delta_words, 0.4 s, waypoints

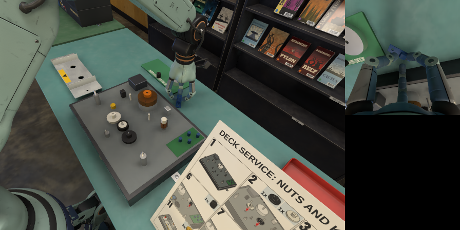R 56 459 506, 0 100 0, -12 0 -99, 23, tips 0 -20 147, 16 10 146, -17 9 146. Base. Camera 1295, 5 75 66, 100 -6 0

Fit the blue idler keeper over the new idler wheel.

R down 3 near 1 cw 1 open 1t500500500i500500500m500500500 B500500500
